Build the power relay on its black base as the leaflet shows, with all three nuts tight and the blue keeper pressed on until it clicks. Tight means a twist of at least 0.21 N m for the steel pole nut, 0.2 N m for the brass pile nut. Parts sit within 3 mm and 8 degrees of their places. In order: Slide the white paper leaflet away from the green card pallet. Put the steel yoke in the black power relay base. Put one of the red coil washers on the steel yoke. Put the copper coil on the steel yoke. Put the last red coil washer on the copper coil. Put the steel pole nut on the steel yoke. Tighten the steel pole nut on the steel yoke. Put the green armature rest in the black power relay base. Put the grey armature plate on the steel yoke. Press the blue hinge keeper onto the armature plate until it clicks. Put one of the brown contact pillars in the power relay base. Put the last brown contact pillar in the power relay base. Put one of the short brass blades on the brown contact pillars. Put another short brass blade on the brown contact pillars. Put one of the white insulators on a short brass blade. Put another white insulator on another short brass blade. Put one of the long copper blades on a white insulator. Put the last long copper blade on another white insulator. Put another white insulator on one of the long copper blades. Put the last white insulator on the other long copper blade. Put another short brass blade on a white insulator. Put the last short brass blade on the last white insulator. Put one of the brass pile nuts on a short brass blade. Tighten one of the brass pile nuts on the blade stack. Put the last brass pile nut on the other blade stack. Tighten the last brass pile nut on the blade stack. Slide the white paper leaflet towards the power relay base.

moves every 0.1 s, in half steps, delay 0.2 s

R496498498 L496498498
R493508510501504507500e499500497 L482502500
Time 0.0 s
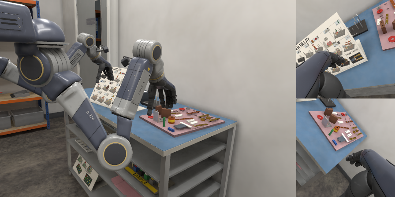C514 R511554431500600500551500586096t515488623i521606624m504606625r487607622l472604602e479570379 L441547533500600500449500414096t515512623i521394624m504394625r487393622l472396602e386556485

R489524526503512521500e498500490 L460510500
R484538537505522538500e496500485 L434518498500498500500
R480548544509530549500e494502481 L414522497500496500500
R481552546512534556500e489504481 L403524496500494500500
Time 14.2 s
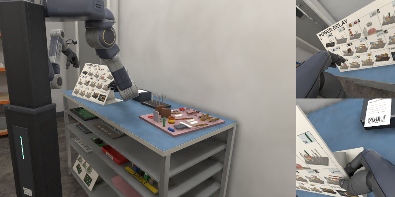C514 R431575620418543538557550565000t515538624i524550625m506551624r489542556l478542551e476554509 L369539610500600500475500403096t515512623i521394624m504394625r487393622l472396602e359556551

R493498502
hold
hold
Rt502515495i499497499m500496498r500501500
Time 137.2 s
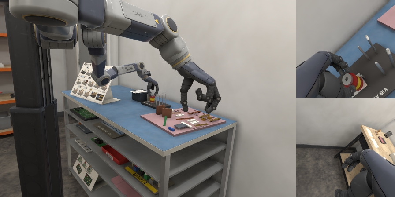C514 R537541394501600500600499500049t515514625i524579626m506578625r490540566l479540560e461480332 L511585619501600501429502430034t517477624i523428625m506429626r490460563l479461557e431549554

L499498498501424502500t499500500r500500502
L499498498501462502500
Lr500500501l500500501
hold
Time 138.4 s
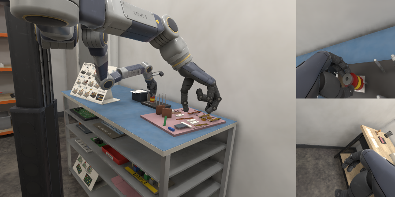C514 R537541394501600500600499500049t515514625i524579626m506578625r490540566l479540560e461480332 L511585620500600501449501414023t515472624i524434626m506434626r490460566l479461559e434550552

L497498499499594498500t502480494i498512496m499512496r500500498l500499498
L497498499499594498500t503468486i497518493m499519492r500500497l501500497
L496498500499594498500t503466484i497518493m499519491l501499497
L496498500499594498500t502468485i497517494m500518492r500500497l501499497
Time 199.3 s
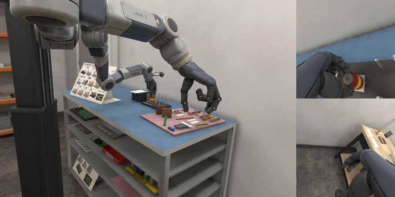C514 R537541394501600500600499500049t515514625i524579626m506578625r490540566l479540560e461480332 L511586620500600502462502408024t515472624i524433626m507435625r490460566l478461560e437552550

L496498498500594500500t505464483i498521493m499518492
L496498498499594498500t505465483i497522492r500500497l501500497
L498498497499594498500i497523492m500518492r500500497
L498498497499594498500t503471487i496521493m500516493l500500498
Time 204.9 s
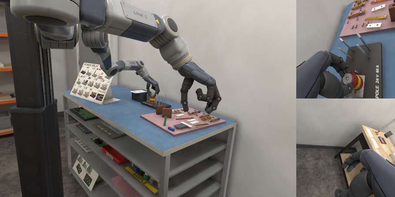C514 R537541394501600499600499500049t515514625i524579626m506578625r490540566l479540560e461480332 L511586620502600500403502525019t514469624i524434626m506434625r490458556l478458551e440533568

L498498497498420501500t500503500i500496500m500497500
L498498497500406500500t500504500i500496500m500496500
L498498497502404499500t501506500i500496500m500494500r500502503l500500502
L501498497502406499500i500498500r500502506l500501504
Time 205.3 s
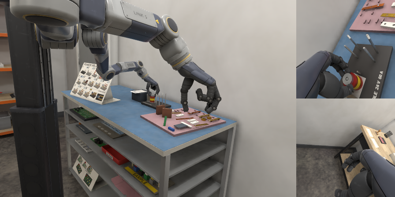C514 R537541394501600500600499500049t515514625i524579626m506578625r490540566l479540560e461480332 L511586620501600500402501482025t514472624i524431625m506432625r490458556l478458551e433544559

L503498498500406500500m501498501r500502506
L503498498500404500500i499500500m501501501r500500503l501502505e529516479
L502498499501402502500r500500502
L498498501501430502500t500501501r500500502
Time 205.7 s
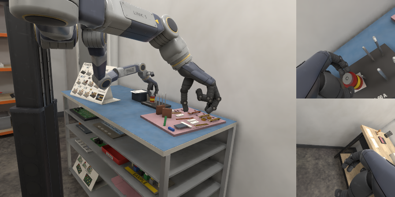C514 R537541394501600499600499500049t515514625i524579626m506578625r490540566l479540560e461480332 L511586619501600500446501416034t515477624i524429625m506427625r490460562l478460555e435551551

L498498501501472502500r500501503l501501502
L498500501501494502500r500500502l500500502
L497500499r500500502
Lt501497500i500502500m500502500l500500501
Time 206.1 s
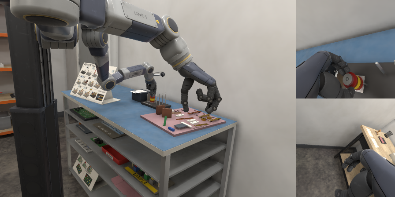C514 R538541394501600500600499500049t515514625i524579626m506578625r490540566l479540560e461480332 L511586620500600502475502403034t514478625i523429626m507428626r490460564l479461558e440551550

L499500498500504500500t501494500i500505500m500506500
L499500498500508500500t500494500i500505500
L496500498500514500500t500494500i500505500m500506500
L496498498500522500500t500497499i500501499m499502499
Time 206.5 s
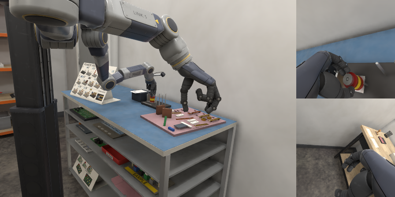C514 R537541394501600500600499500049t515514625i524579626m506578625r490540566l479540560e461480332 L511586620500600502473502404028t515474625i523432626m507432626r490460566l478461560e439551550

L496500498497546499500t501488496i499506498m499506497r500500499l500500498
L496500498497574499500t502476491i499512496m499512495r500500497l501500497e465490515
L497498499500590500500t503467485i498517494m500517492
L496498500500594500500t503464482i497520492m500519491r500500497l501499497
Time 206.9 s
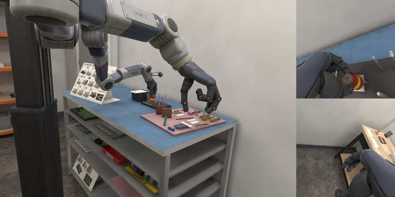C514 R537541394501600500600499500049t515514625i524579626m506578625r490540566l479540560e461480332 L511586619500600501447501415020t516469624i523434625m506434625r490460565l478461559e434551551

L496500500499594498500t503465483i497519493r500500497
L496498500499594498500t502468485i497518494m499519492l501499498
L497498502499592498500t501470487i498517495m498517493r500500497l500500498
L497500502500590500500t501472488i498515496m498516494l500500498
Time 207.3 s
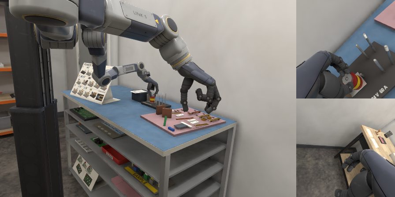C514 R537541394501600500600499500049t515514625i524579626m506578625r490540566l479540560e461480332 L511586620501600500402501478018t517467623i523435624m507434625r490460561l479460555e432543560

L498498501499566498500t500475490i499513496m499514495r500499497l500500498
L500498500499530498500t499478491i499511496m500512495l500499498
Lt498486495i499507498m501508497r500499497l500499498
Lt498490497i499505499m500506498r500499498l500499498
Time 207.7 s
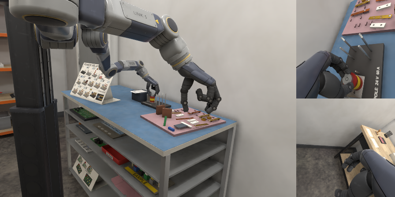C514 R537541394501600500600499500049t515514625i524579626m506578625r490540566l479540560e461480332 L511586620501600499403502524018t517468624i524436625m506435625r490460558l479460553e441533569

Lt498490497
L497498499t498488497m500507498r500498499l500499499
Lt499491497i499504498m500505498r500499500
L497498499500494500500t500497499i500501499m500502499r500501500
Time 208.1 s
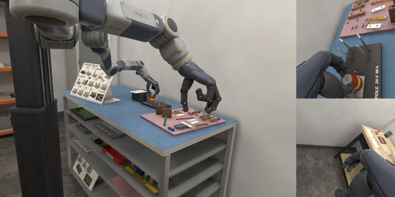C514 R537541394501600500600499500049t515514625i524579626m506578625r490540566l479540560e461480332 L511586620501600499403502525019t516469624i524436625m506434625r490458556l478459551e441533569

L497500499500480500500t500501500i500499500m500499500l500501501
L496500498501448502500t500502500i500497500m500498500r500501500
L496500498501416502500t500503500i500496500m500496500e447558453
L498500497500404500500t501505500i500496500m500496500r500500501
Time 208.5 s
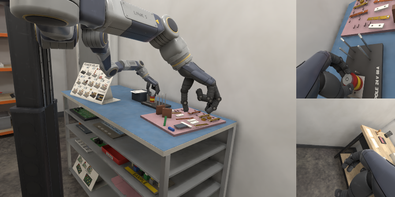C514 R537541394501600500600499500049t515514625i524579626m506578625r490540566l479540560e461480332 L511586620501600500400501506023t515471624i524434625m506433625r490459556l478459551e437538565

L501500497501406497500t500506500i500496500m500495500r500500503l501501504
L501500497502408499500r500501503l501501503
L502498496500408500500m500499500r500501506l501501506
L503498498500406500500m500501500
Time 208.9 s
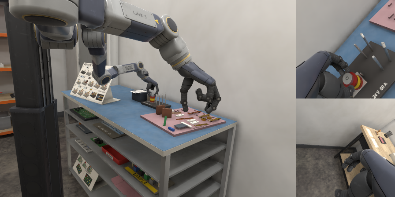C514 R537541394501600500600499500049t515514625i524579626m506578625r490540566l479540560e461480332 L511586620501600501416501446032t516476624i524429625m506428625r490459558l478460553e431548554

L500498500500406500500l500501504e544506491
L499498498501434502500r500500502l500500502
L497498499501474502500r500500502
hold
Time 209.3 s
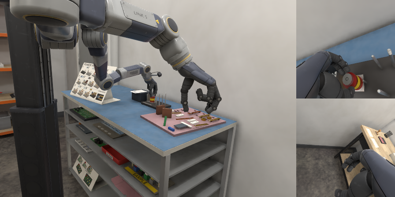C514 R538541394501600500600499500049t515514625i524579626m506578625r490540566l479540560e461480332 L511586619501600501472502404034t515477624i524428625m506428625r490460563l478461559e438551551

Lr500500502
Lt500499500i499501500m500502500l500500501
L499500498500502500500t500497500i499509500m500504500
L499500498500508500500
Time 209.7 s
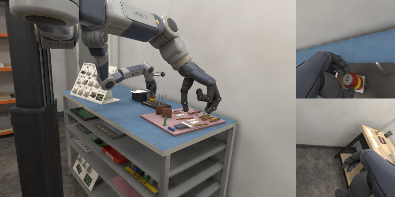C514 R537541394501600500600499500049t515514625i524579626m506578625r490540566l479540560e461480332 L511586619501600501474502403034t515477624i524428625m506429625r490460565l479461559e439551551

L496500498500516500500i500504500m500504500
L496498498500524500500t500497500i500499500m500504500
L496500498500548500500m500504500
L496500498500576500500m500499500
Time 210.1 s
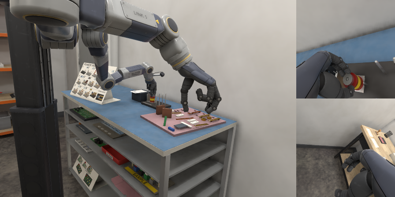C514 R538541394501600500600499500049t515514625i524579626m506578625r490540566l479540560e461480332 L511586619500600502466502406026t515475624i524434625m506433625r490460566l478461560e437551551

L496500498500590500500t499497501m500499500e465478527
L499500498499594498500i500501500
L497500499497594499500t499500500m500501500
L499500498498594501500t501489496i499507498m500507498r500499499l501500498
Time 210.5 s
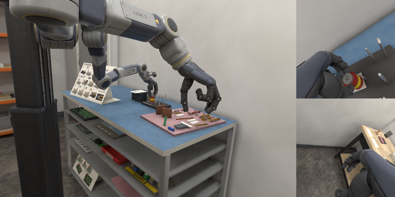C514 R537541394501600500600499500049t515514625i524579626m506578625r490540566l479540560e461480332 L511586620500600501420501440025t515472624i524431626m506433625r490460566l478461560e430547556

L499500498499594498500t503476490i498514496m500513495r500500497
L499500498499592498500t505465483i498520493m500518492l501500497
L498498497499562498500t505465483i498520493m500518492r500500497
L498496494499524498500t504464482i497521492m499519492r500500497l500500497
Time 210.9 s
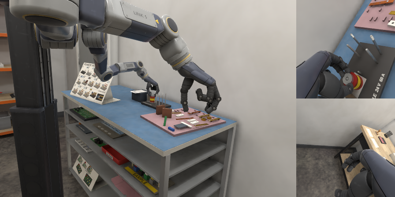C514 R537541394501600500600499500049t515514625i524579626m506578625r490540566l479540560e461480332 L511586620501600500400501506019t515468623i523433625m506435624r491460564l479461558e438535567

L498496494500506500500t504465483i497521493m499518492
Lt504467485i497519494m499516493r500500497l500500498
Lt504471487i498517494m500514494r500500497l500499498
Lt503478492i498512496m500511496l500499498
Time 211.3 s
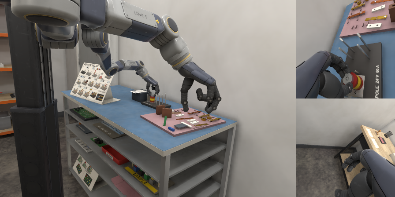C514 R537541394501600499600499500049t515514625i524579626m506578625r490540566l479540560e461480332 L511586620502600500403502526018t514468623i524435625m506436624r491460561l479461555e441532569

L497498495t503486496i498508498m500507498r499499497l500499498
L498498497t502492498i499505499m500504499l500499498
L498498497500500500500r500499498l500499498
Lt502490497r500499498l500499498
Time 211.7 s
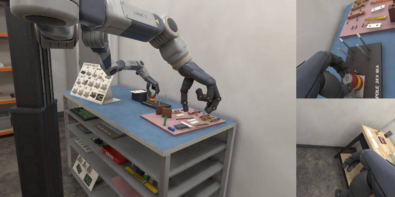C514 R537541394501600499600499500049t515514625i524579626m506578625r490540566l479540560e461480332 L511586620502600500403502526019t514469624i524434625m506436625r490460558l479459553e441532569

hold
Lr500499500
L498498497500496500500t501495499i500502499m500502499
L498498497500490500500t500501500i500499500m500499500r500500501l500500501
L498498497501464502500t500502500i500498500m500498500
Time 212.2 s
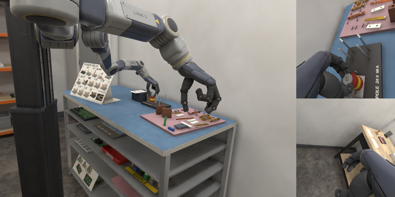C514 R537541394501600499600499500049t515514625i524579626m506578625r490540566l479540560e461480332 L511586620502600499403502526020t514470624i524434625m505436625r490459556l478458551e440532569

L497500495502428503500t500503500i500497500m500497500r500501500
L498500494500408500500t501503500i500496500m500496500
L498498497502404499500t501505500i500496500m500495500r500501502l501501502e482564438
L498498501502404499500m500496500r500499504l500501502
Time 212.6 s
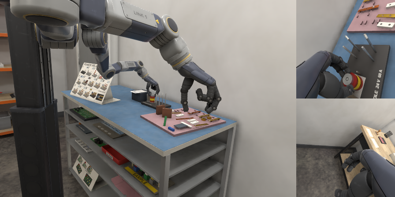C514 R537541394501600500600499500049t515514625i524579626m506578625r490540566l479540560e461480332 L511586619501600500401501489025t514473624i524432625m506432625r490459557l478458551e432542561

L498500501500404500500m501497500r500501506l501502506
L500498500500402500500m501499501r500500504l500501504
L500498500501402502500l500500503
L501496502503420501500r500500502l500500502
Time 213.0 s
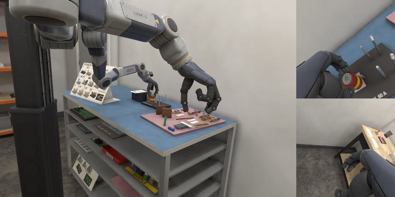C514 R537541394501600500600499500049t515514625i524579626m506578625r490540566l479540560e461480332 L511586619501600500434500425034t515477624i524428625m506428625r491460561l478460555e435551550

L498496501504458500500m500501500
L498496501503488501500r500500502
Lr500500502l500500501
hold
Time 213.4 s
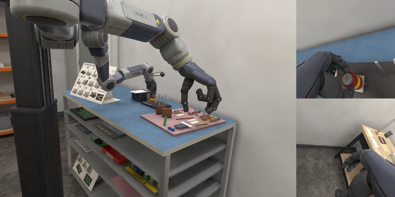C514 R538541394501600500600499500049t515514625i524579626m506578625r490540566l479540560e461480332 L511586619501600502474502403034t515477624i524428625m507428626r491460564l478460558e440552549

L497500499
Lt500498501i500503500m500504500l501501501
L497500499500504500500t500497501i500505500m500506500
L499500498500508500500t500496500i500505500
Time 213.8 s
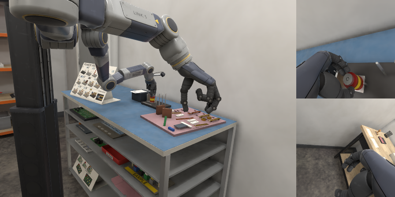C514 R537541394501600500600499500049t515514625i524579626m506578625r490540566l479540560e461480332 L511586619500600502474502403033t515477624i524429625m507429626r491460565l478460559e440552549

L499498498500516500500t500495500i500505500m500505500
L497498499500526500500t500496499i500501500m500502499
L499500498498552501500t501485496i499507498m499507497r499500499l500499498e472494508
L498500497498578501500t503473489i498514495m499513494r500500497l500500497
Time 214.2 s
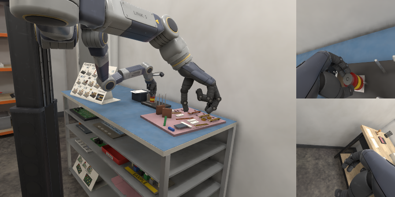C514 R537541394501600500600499500049t515514625i524579626m506578625r490540566l479540560e461480332 L511586620500600502462502407023t515472624i524433626m507435626r491460566l479461560e438552549

L496498498499590498500t504467485i497518493m499517492
L497498499499594498500t504467484i497519493m500518492r500500497l501500497
L499498498499594498500r500500497
L499500498499594498500t502473488i497519494m500515494l501499498
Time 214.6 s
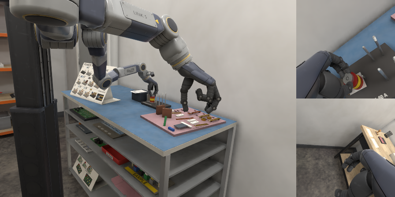C514 R537541394501600500600499500049t515514625i524579626m506578625r490540567l478540560e461480332 L511586620500600500410500457011t517462621i524435625m506438625r490460562l479461556e432548555

L502502499501594497500t502484494i497514496m500514493r500500497l500500498
L502506499501590497500t504492498i498511497m500512493l500500498
L499510498500558500500t503493498i499504499m500508496r500499497l500499498
L497510495500522500500t502497499i500501500m500505498l500499498
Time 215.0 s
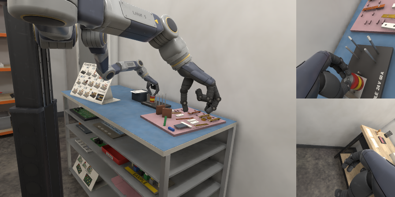C514 R537541393501600500600499499049t515514625i524579626m506578625r490540566l479540560e461480332 L511585620501600500401501516010t514463622i523440624m506437625r491460559l479461554e440535567

Lt500499500i500499500m500502499l500499498
Lt500500501r499499499
L497498499500500500500t500499500l500499499
Lm500503499r499499499
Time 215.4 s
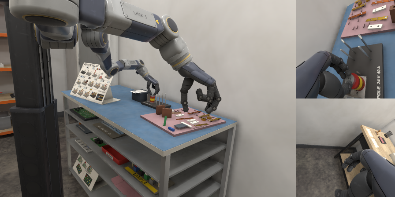C514 R537541394501600500600499500049t515514625i524579626m506578625r490540566l479540560e461480332 L511585620502600501403502526010t515464622i523439624m506437625r490459557l478459552e441533568

L499500498r500499499
hold
L497498499r500498499
hold
hold
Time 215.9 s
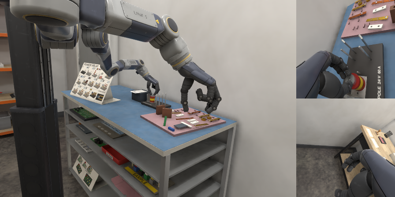C514 R537541394501600500600499500049t515514625i524579626m506578625r490540566l479540560e461480332 L511584621502600501403502526010t515464622i523439624m506438624r490458556l478459551e441533568

hold
hold
L497506495500494500500t500501500i500499500m500501499r500501501
L496512493498484501500t500506501i500495501m500497500r500502503l501502502
L496514493498452504500t500512502i500491502m500492501r500501505l501502506
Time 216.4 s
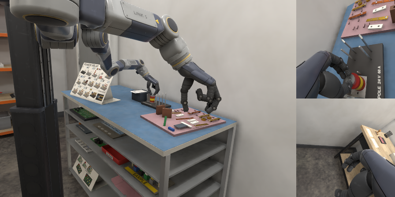C514 R537541394501600500600499500049t515514625i524579626m506578625r490540566l479540560e461480332 L511584621502600501403502524010t515464622i523439624m506439624r490457556l478458551e441533568

L497514495497418502500t501514502i500490502m500491501r500502506l500502505
L498514497500404500500t501514502i501488502r500501504
L502504499502404499500t500506501i501493501r500500502l500500502
L501498497502406499500t500502500i500498500r500500504l501500503
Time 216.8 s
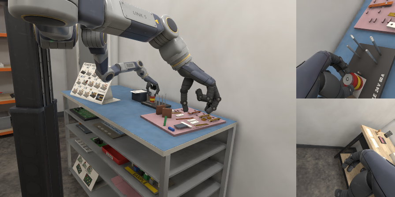C514 R537541394501600500600499500049t515514625i524579626m506578625r490540567l478540560e461480332 L511586620501600500407501463034t515478624i524429625m506430625r490459562l478461556e434545558

L499496498502404499500t500499500i500501500l501500503
L501496497500402500500r500500502e528516477
L502496499500404500500r500501501
L500498500503436501500
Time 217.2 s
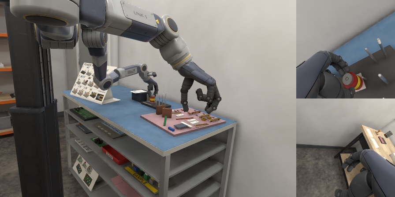C514 R537541394501600500600499500049t515514625i524579626m506578625r490540566l479540560e461480332 L511586619501600500447501415035t515478624i524428626m506429625r490459566l478461559e436552550

L498498501503474501500
hold
hold
L497500499500504500500t500497500i500503500m500502500
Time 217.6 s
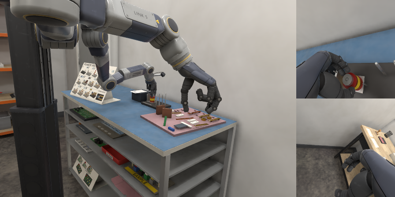C514 R537541394501600500600499500049t515514625i524579626m506578625r490540566l479540560e461480332 L511586620501600502474502403034t515478624i524428626m506429625r490460566l479461560e440552549

L498500497500510500500t500495500i500506500m500504500
L498500497500516500500m500504500
L497498499500528500500t500495500i500506500m500504500
L497498499498556501500t500496500i500501500m500505500
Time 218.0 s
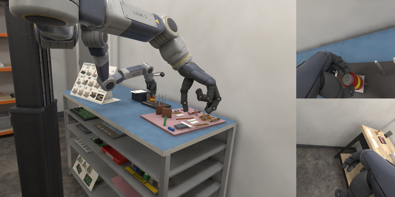C514 R537541394501600500600499500049t515514625i524579626m506578625r490540567l478540560e461480332 L511586619501600502468502405026t515474624i524433626m506432625r490460566l479461560e439552549

L497500499498580501500t500496499i499503499m500502499e465488520
L497500499500590500500t501483495i498511497m500508497r500499498l500500498
L497500499499594498500t502471488i498517494m500513494r500500497l501500497
L499498498499594498500t503467486i498520493m500516494r500500497
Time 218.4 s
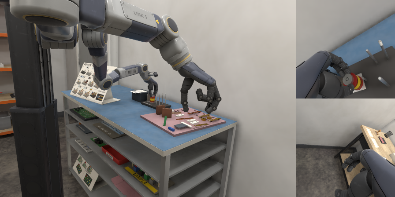C514 R537541394501600500600499500049t515514625i524579626m506578625r490540566l479540560e461480332 L511586620500600501418500443020t516469624i523434626m506436624r490460565l479461559e433550553

L498498497499594498500t502469487m500513495r500500497l501499497
L501500494499596498500t501473488i496520493m500511495r500500497
L503508493497590499500t500482493i496516495m500510495r500500497l500500498
L502510489497556499500t499488496i497511497m501507497r500500497l500500498
